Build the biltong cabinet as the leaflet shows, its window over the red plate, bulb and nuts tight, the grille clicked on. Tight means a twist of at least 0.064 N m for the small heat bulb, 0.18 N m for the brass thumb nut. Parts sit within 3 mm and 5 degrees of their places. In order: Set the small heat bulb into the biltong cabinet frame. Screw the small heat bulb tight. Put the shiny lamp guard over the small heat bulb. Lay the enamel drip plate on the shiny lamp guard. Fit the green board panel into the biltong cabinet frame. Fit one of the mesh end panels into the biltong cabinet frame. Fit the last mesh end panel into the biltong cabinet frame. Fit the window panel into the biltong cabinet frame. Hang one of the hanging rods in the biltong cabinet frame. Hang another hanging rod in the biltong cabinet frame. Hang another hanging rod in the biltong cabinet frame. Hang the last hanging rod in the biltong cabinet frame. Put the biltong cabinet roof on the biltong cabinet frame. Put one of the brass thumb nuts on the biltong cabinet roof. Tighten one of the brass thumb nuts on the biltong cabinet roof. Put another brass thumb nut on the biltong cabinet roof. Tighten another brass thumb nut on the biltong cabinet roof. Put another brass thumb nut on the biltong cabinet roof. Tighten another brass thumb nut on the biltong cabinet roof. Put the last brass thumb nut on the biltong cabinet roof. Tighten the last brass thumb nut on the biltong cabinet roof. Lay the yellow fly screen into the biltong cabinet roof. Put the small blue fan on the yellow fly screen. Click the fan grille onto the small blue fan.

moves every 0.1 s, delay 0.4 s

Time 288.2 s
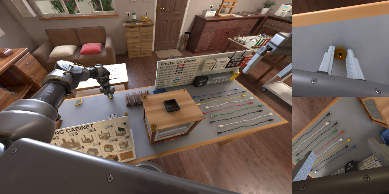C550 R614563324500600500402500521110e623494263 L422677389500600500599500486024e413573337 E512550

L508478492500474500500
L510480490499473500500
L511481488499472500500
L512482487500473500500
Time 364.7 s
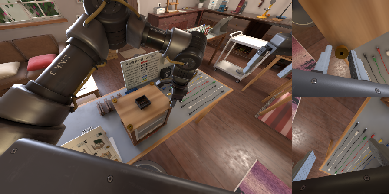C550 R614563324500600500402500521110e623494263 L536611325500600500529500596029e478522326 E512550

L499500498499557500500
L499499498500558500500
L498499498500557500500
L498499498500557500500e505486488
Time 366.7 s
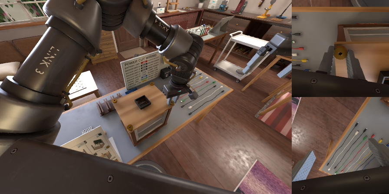C550 R614563324500600500402500521110e623494263 L536612326500600500403500476026e481508316 E512550

L499500500500442500500
L500500499500442500500
L500500499500443500500
L499500498500442500500
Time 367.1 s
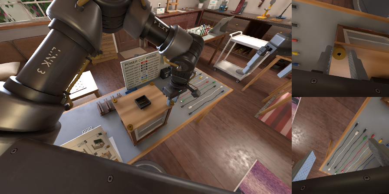C550 R614563324500600500402500521110e623494263 L536611326500600500420500439035e480510318 E512550

L499500499500441501500
L500500500500441501500
L501500499501443500500e499510505
L500499499501442500500
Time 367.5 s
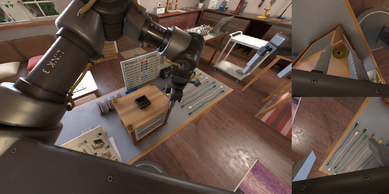C550 R614563324500600500402500521110e623494263 L536612325500600499492499400035e478516322 E512550

L499499499500442500500e500504502
L500500500500442500500e501501500
L500500501500443501500
L501500501500442500500e502502500
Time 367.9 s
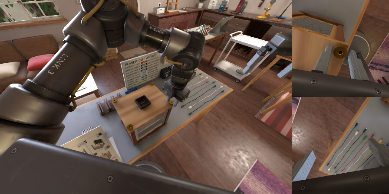C550 R614563324500600500402500521110e623494263 L536611325500600500569500427035e477521325 E512550

L502500500500442500500e501499499
L501500500500442500500e502498498
L501500500500442500500e501501500
L500499501500442500500e501499499
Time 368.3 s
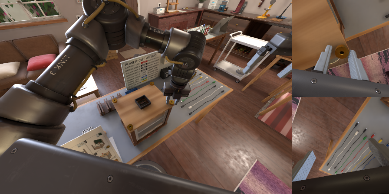C550 R614563324500600500402500521110e623494263 L536611325500600500600500503035e477523326 E512550

L500500501500442500500e501501500
L500500501500442500500e500500500
L500500500500443500500e501501500
L500500500500442500500e501499499
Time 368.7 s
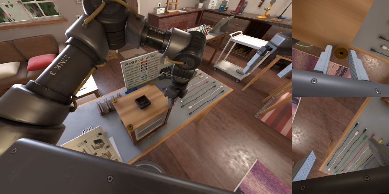C550 R614563324500600500402500521110e623494263 L536611325500600500565500576035e477523326 E512550

L500500500500442500500
L499499501500446500500
L499500501500465500500
hold
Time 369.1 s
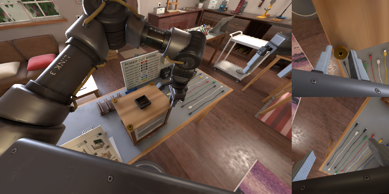C550 R614563324500600500402500521110e623494263 L536611326500600500487500599035e477522326 E512550

L500500500500498500500
hold
hold
L500500499500524500478e502491496
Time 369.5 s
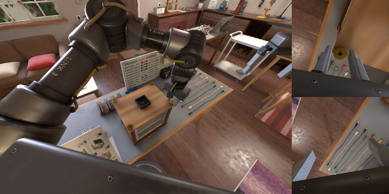C550 R614563324500600500402500521110e623494263 L536611326500600500431500573035e477525327 E512550

L500500499500547500500
L500500499500558500500
L501500499500557500500
L501500498500558500500e504486491
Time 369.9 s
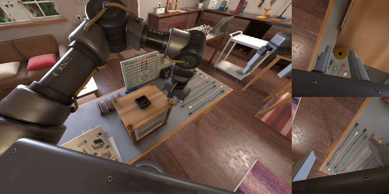C550 R614563324500600500402500521110e623494263 L536611326500600500433500574035e477526328 E512550

L500501498500558500500
L500501498500558500500
L500500498500558500500e504486491
L499500498500558500500
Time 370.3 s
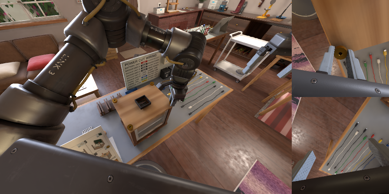C550 R614563324500600500402500521110e623494263 L536611326500600500508500600025e478521325 E512550

L499500498500558500500
L499500498500558500500
L499499498500558500500e505486488
L499499498500558500500e503491492
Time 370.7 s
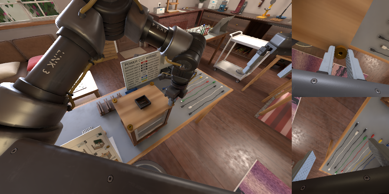C550 R614563324500600500402500521110e623494263 L536611326500600500573500569024e479515322 E512550

L499499498500558500500e501496497
L498499498500558500500e500500500
L498499498500559500500e500500500
L498499498500557500500e500500500
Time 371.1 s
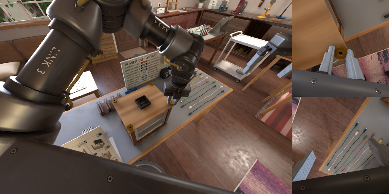C550 R614563324500600500402500521110e623494263 L536611325500600500598500481024e481510317 E512550

L499499498500558500500e500501501
L499499498500559500500e501500500
L499500498500558500500e501501500
L499500498500557500500e500501500
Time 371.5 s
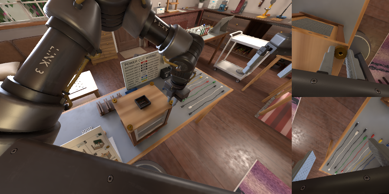C550 R614563324500600500402500521110e622494263 L536611325500600500552500415024e480509317 E512550

L499500498500558500500e501500499
L499499498500558500500e501501501
L499499498500558500500e501500500
L499499498500558500500e501501500
